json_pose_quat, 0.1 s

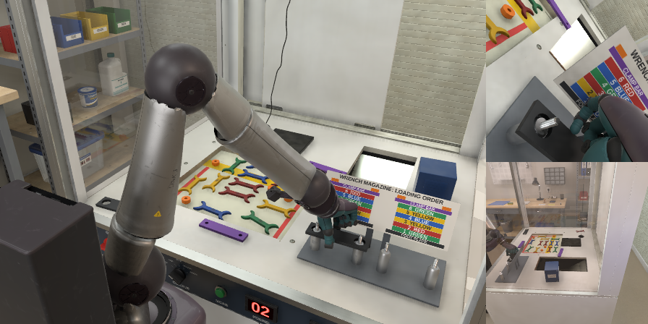R 457 -257 56, 4 -25 -97, 100 -1 5, 24, tips 16 20 107, 17 73 107, 6 45 64, -10 43 56, -22 41 51. Base. Camera -337 -417 693, 78 40 -49, 46 -89 1
{"arm": {"position": [0.457, -0.257, 0.056], "rotation": [0.104, 0.708, 0.695, -0.071], "gripper": 0.024, "thumb": [0.016, 0.020, 0.107], "index": [0.017, 0.073, 0.107], "middle": [0.006, 0.045, 0.064], "ring": [-0.010, 0.043, 0.056], "little": [-0.022, 0.041, 0.051]}, "base": [0.000, 0.000, 0.000]}

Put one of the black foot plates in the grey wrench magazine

{"arm": {"position": [0.457, -0.257, 0.051], "gripper": 0.009, "thumb": [0.016, 0.023, 0.106], "index": [0.018, 0.069, 0.106], "ring": [-0.011, 0.043, 0.057]}}
